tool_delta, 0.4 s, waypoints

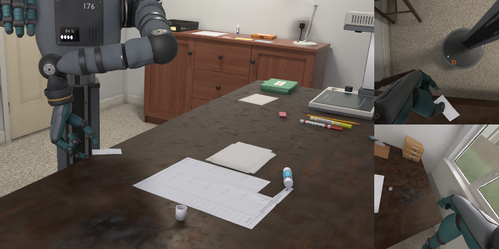R -282 90 822, 0 100 0, 28 0 -96, 96, tips 15 -12 123, 21 106 124, 4 106 125, -13 107 122, -28 104 102. L -228 412 1055, 74 66 12, 65 -75 11, 20, tips 15 -23 125, 15 -71 126, 6 -43 74, -10 -40 66, -22 -39 59. Camera 420, 2 30 95, 100 -6 0

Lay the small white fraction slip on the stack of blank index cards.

R500500500 L501505511487500499499t500500500i500500500m500500500r500500500l500500500
